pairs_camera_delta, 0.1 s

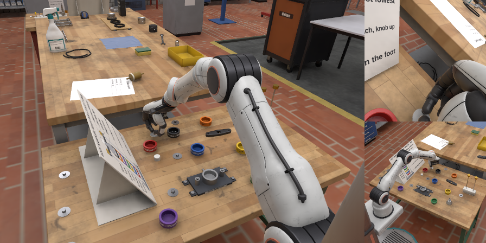R -123 51 1192, -3 84 55, -67 -42 61, 0, tips 25 52 154, 26 79 157, 9 62 96, -14 59 86, -31 57 77. Base. Camera 725, 3 -84 -55

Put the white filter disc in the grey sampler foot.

position x=-1 y=-4 z=-2 rotation rx=-0.1 ry=+0.0 rz=+0.0 thumb thumb_x=+0 thumb_y=+2 thumb_z=+0 index index_x=+0 index_y=-2 index_z=-1 middle middle_x=+0 middle_y=+0 middle_z=+0 ring ring_x=+0 ring_y=+0 ring_z=+0 little little_x=+1 little_y=+1 little_z=-1
